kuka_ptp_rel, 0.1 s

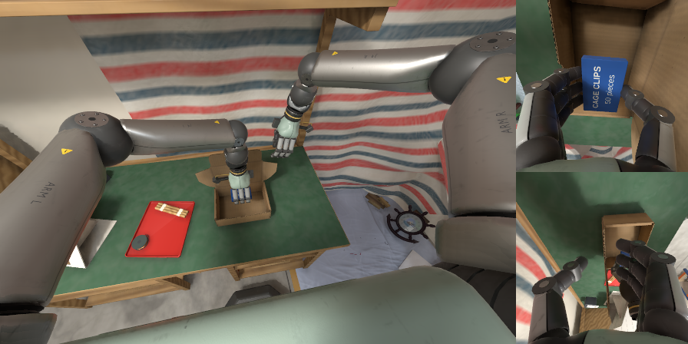R joints 112 33 -120 84 -60 29 -36, 619 -176 1016, 1 26 -96, -100 -1 -2, 40, tips 0 -30 145, 23 28 147, 0 28 147, -23 28 146. L joints 92 4 -111 80 -70 6 -14, 533 -13 873, 0 0 -100, 100 0 0, 50, tips 0 35 145, 23 -33 147, 0 -33 147, -23 -33 147. Torso joints 762. Base. Head -10 50. Camera 132 -14 1484, 63 -11 -77, -17 -99 0

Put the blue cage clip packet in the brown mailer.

R: GRIP(39.7)
L: PTP_REL {A1 -1.01, A2 -2.34, A3 -0.34, A4 -2.97, A5 0.31, A6 0.18, A7 -0.38}
L: GRIP(35.3)
